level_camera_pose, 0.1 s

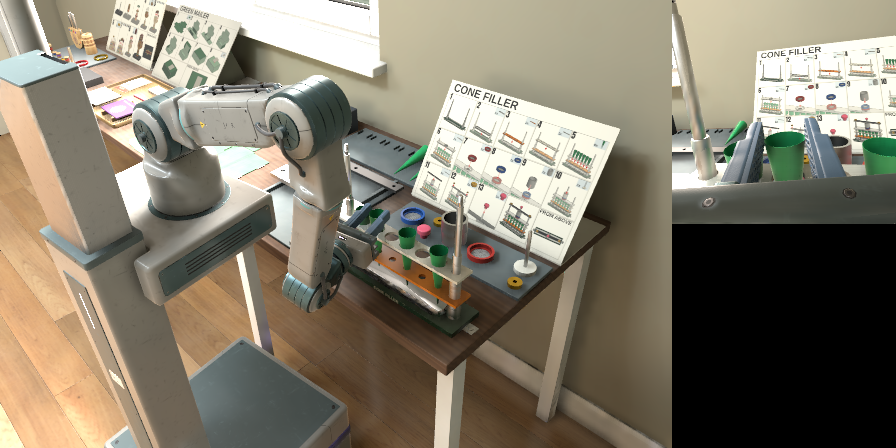R 32 669 970, 60 -15 78, 79 1 -61, 34. Base. Camera 832, -4 58 81, 100 7 0
R508667493560485578579501439034 B500500500

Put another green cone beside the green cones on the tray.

R508667492560485578579501439048
